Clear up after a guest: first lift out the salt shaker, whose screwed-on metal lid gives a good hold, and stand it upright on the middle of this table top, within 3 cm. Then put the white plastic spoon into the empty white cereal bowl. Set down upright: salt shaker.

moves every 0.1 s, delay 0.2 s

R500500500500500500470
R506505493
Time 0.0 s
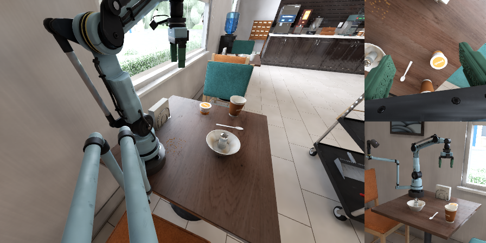C538 R493537400500600500465500594094

R517513483
R527521474
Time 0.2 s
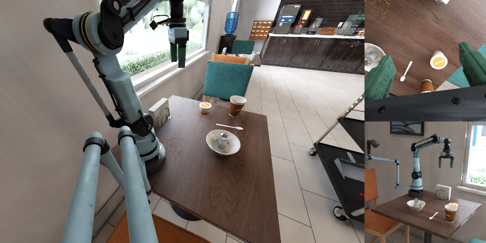C538 R496540399500600500464500593085

R533526467
R536528464
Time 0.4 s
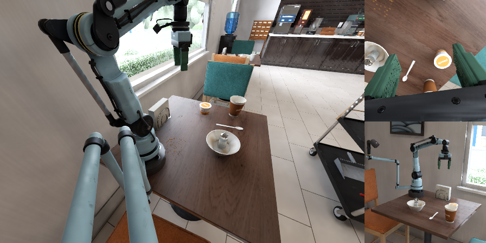C538 R501543394500600501464499593064

R538530462
R538530462
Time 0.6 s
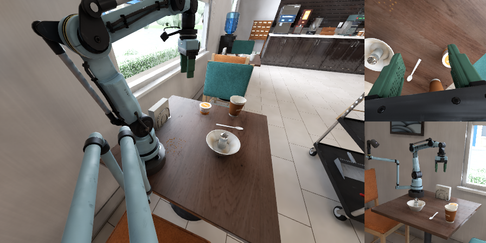C538 R508549387500600501464499593064

R538529462
R538529462
